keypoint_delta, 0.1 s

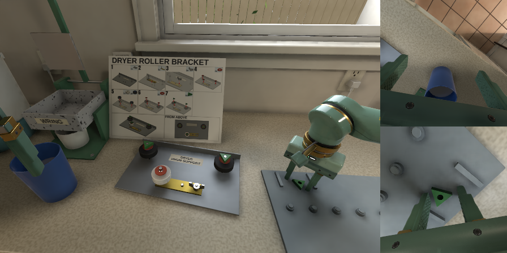R 301 408 306, 0 100 0, -73 0 68, 43. L -293 207 161, 0 100 0, -95 0 -31, 110. Base. Head -18 36. Camera 1332, 0 59 81, 100 0 0

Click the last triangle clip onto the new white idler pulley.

R500500499471501528529501473
